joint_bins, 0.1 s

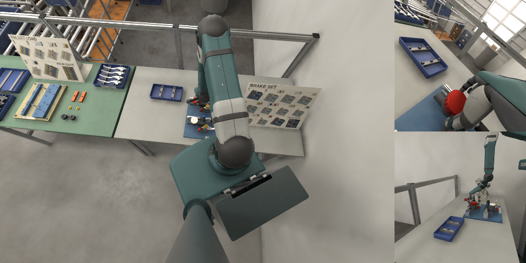R joints 14 63 118 -37 7, 519 -96 120, 2 7 -100, 94 -34 0, 44, tips 14 7 125, 15 88 126, 6 44 65. Torso joints 925. Base. Head -25 68. Camera -9 149 1002, 34 -16 -93, -42 -91 0

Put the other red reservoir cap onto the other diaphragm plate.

128 128 128 128 128 126 128 128 128 128 128 128 128 128 129 128 128 128 128 128 128
